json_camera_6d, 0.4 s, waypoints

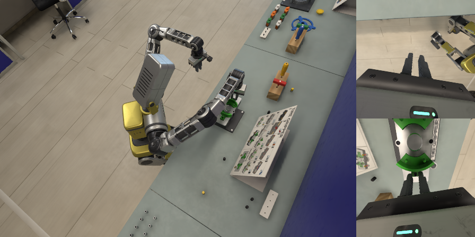R 339 -128 1362, 14 47 87, -92 -27 29, 16. L 129 -315 1424, 13 46 88, -74 63 -23, 16. Base. Camera 1316, -13 -46 -88
{"right": {"position": [0.339, -0.128, 1.362], "rotation": [-0.368, 0.844, -0.391, -0.919, -0.267, 0.289], "gripper": 0.016}, "left": {"position": [0.129, -0.315, 1.424], "rotation": [0.659, 0.622, -0.423, -0.741, 0.632, -0.226], "gripper": 0.016}, "base": [0.000, 0.000, 0.000]}

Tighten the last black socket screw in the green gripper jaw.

{"right": {"position": [0.336, -0.137, 1.345], "rotation": [0.234, 0.842, -0.486, -0.963, 0.271, 0.007], "gripper": 0.016}, "left": {"position": [0.128, -0.315, 1.424], "rotation": [0.659, 0.622, -0.423, -0.742, 0.632, -0.226], "gripper": 0.016}, "base": [0.000, 0.000, 0.000]}
